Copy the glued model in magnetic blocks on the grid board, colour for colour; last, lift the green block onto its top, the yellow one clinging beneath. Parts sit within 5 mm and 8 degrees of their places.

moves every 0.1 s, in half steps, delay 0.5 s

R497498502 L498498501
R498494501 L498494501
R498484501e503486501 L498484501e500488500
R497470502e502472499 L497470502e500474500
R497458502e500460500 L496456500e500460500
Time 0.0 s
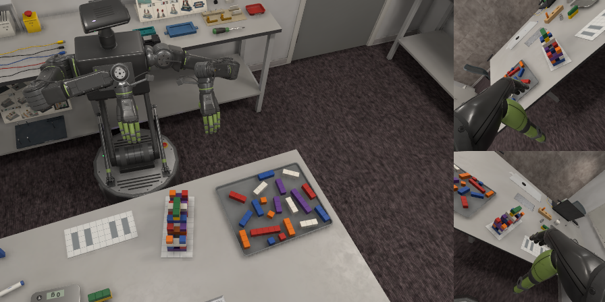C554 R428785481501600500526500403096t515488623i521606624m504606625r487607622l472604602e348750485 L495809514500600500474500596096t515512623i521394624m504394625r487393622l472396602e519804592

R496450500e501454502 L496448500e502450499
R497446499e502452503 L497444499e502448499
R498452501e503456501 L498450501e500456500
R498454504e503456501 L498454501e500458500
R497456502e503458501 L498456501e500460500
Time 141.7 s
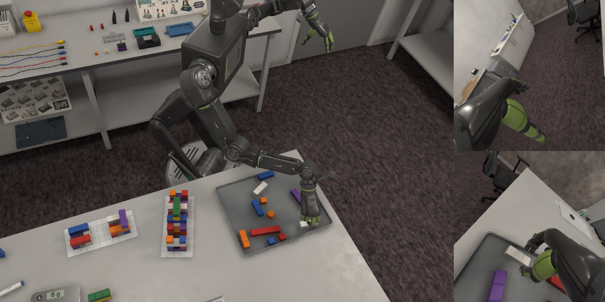C554 R606849424500600500523500403035t515522625i524571625m507572625r490540566l478539560e528804475 L618773605500600500409500541096t515512623i521394624m504394625r487393622l472396602e573769673

R487504487
R487516487
R494530494
R497536499
R498530501499500498500
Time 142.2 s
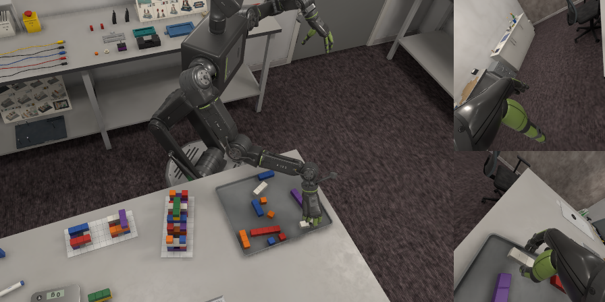C554 R608850423501600500522500403035t515522625i524571625m507572625r490540566l478539560e529803476 L618773605500600500409500542096t515512623i521394624m504394625r487393622l472396602e573769673

R497518499
hold
R497500499
hold
hold
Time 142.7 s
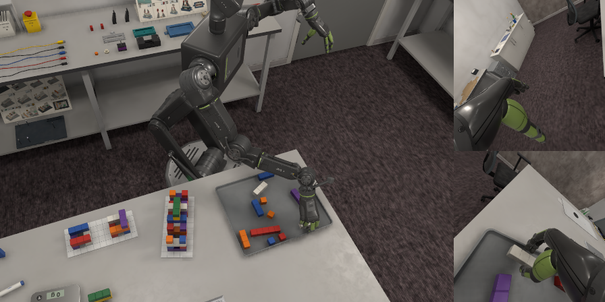C554 R606857422501600500522500403035t515522625i524571625m507572625r490540566l478539560e529803475 L618773605500600500409500542096t515512623i521394624m504394625r487393622l472396602e573769673

hold
R497496499
R496496500
hold
R494498499
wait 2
Rt500506500i500495500m500495500
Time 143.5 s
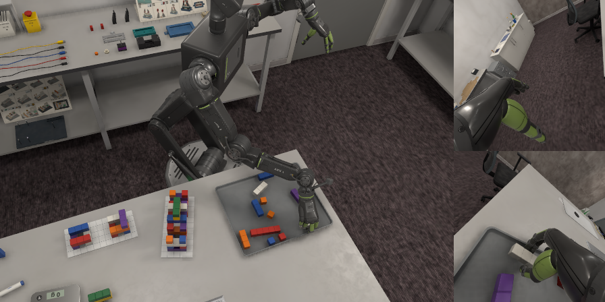C554 R606859422501600500522499403035t515522625i524571625m507572625r490540566l478539560e528804476 L618773605500600500409500542096t515512623i521394624m504394625r487393622l472396602e573769673

hold
Rt500505500i500495500m500495500
Rt500505500i500495500m500495500
Rt500505500i500495500m500495500
Rt500502499i500499499m499499499
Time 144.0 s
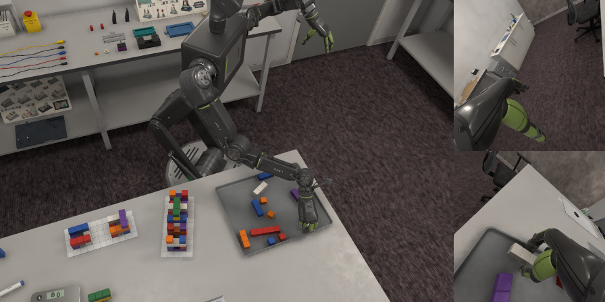C554 R606859422501600500522499403034t515522625i524571625m507571625r490540566l478539560e528804476 L618773605500600500409500542096t515512623i521394624m504394625r487393622l472396602e573769673

Rt501514495i499494498m499494497r500500498l501500498
Rt503526490i498489496m499489495r500500497
R497494499t503531488i498485495m499486494r500500497l501500497
R497482499t503529489r500500497
R497470499i498484495m500485494r500500497l501500498
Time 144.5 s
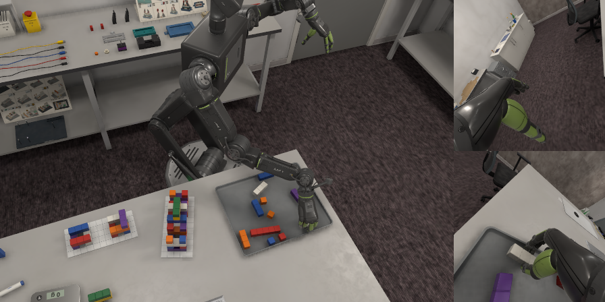C554 R606859422501600500522499403022t515528625i524565626m507565626r490540566l478539560e528804476 L618773605500600500409500541096t515512623i521394624m504394625r487393622l472396602e573769673

R498460501r500500497l500500498
R491454501t503529488r500500497l500500498
R472448496500502500500
R444448492500504500500i497485495r500501497l500501498
R409450490502506499500
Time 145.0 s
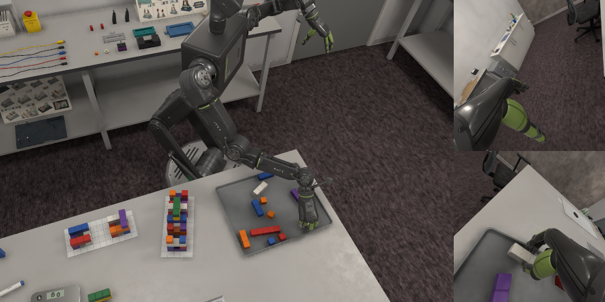C554 R606856422501600500522499403019t515531624i524565625m506565625r490540562l479540556e528804476 L618773605500600500409500541096t515512623i521394624m504394625r487393622l472396602e573769673

R385458489503510501500
R374460486501516502500r500501499l500501498
R374460486501520502500
R374462486501524502500e421516490
R372462487501526502500r500501499e423510489
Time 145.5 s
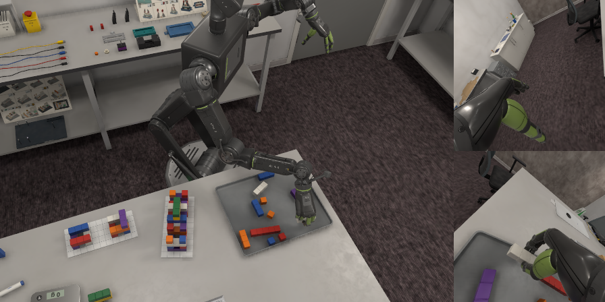C554 R598844421502600499521499402019t515530624i524564625m507564625r490540558l478540553e522807474 L618773605500600500409500542096t515512623i521394624m504394625r487393622l472396602e573769673

R372460487501526502500
R374460486501526502500
R374460486501526502500
R372460487501526502500
R372460487501526502500
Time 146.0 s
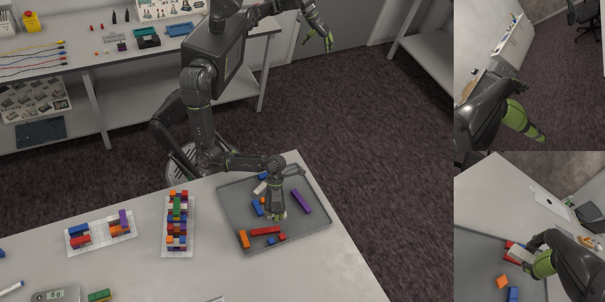C554 R565833418501600499504499400019t515530624i523564625m507564625r490541557l478541551e500815471 L618773605500600500409500541096t515512623i521394624m504394625r487393622l472396602e573769673

R373460484501526502500
R375458483500526500500e498518532
R375458483500526500500e553532552
R375464488501528502500e567524541
R373466489500528504500e546506514
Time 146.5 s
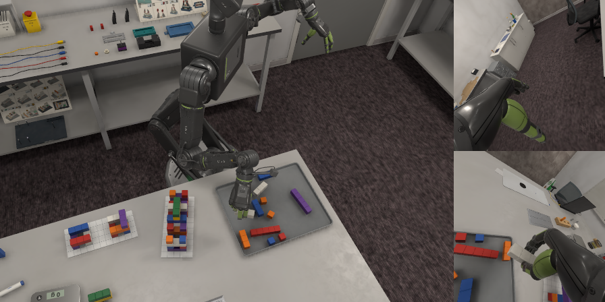C554 R531823415501600499480499402019t515530624i523564625m507564625r490542556l478541551e481816471 L618773604500600500409500542096t515512623i521394624m504394625r487393622l472396602e573769673

R371474488501526502500e511498495
R368482485501526502500e504494488
R367490483499526503500e526492484
R368498485499526503500e546488479
R369504486501526502500e532484471
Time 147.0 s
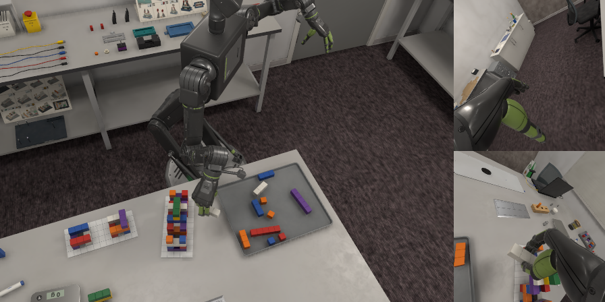C554 R498812411502600499457500410019t515530624i523564625m507564625r490542556l478541551e483820479 L618773605500600500409500541096t515512623i521394624m504394625r487393622l472396602e573768673

R369512486501526502500e494486471
R369524486499528503500e467492481
R372534487499528503500e457494487
R372538487499526503500
R372540487501526502500
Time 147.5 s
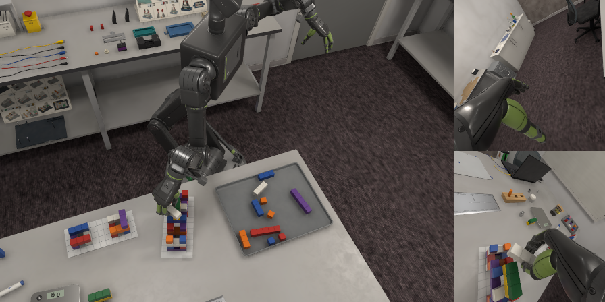C554 R463809408502600499438500422019t515530624i523564625m507564625r490542556l478541551e489819475 L618773604500600500409500542096t515512623i521394624m504394625r487393622l472396602e573769673

R374540486500526500500
R374540486498526501500
R375540488499526503500e438480487
R375542488499524503500e425476492
R373542489499520503500
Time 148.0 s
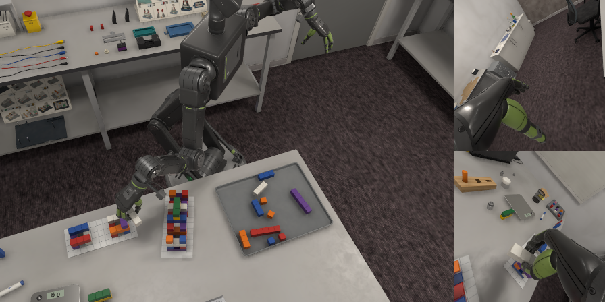C554 R432816405501600499422500437019t515530624i523564625m507564625r490542556l478541551e482815469 L618773604500600500409500542096t515512623i521394624m504394625r487393622l472396602e573769673

R376540489499516503500
R386538490499510503500
R403536492498506501500
R436534495
R466526498
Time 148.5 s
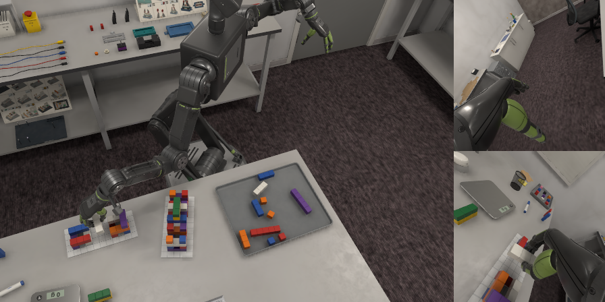C554 R395828401501600500409501458019t515530624i523564625m507564625r490542556l478541551e466810465 L618773604500600500409500542096t515512623i521394624m504394625r487393622l472396602e573769673

R487514498
hold
R503500501
hold
hold
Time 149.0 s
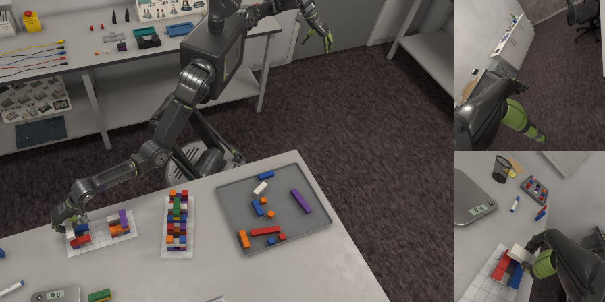C554 R371838399502600499407501464019t515530624i523564625m507564625r490542556l478541551e448798461 L617773604501600500409500542096t515512623i521394624m504394625r487393622l472396602e573769673

hold
hold
R504498502
hold
hold
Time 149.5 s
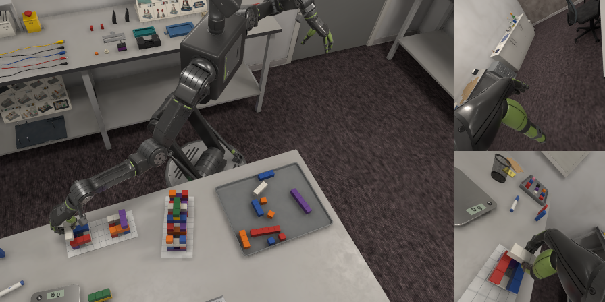C554 R370839399501600499407500464019t515530624i523564625m507564625r490542556l478541551e447797461 L617773604501600500409500542096t515512623i521394624m504394625r487393622l472396602e573768673

hold
R503512501499500503500
R503526501498500504500
R503532501
R501524502
R501514502
R501508502t503528489m498485493r499501500
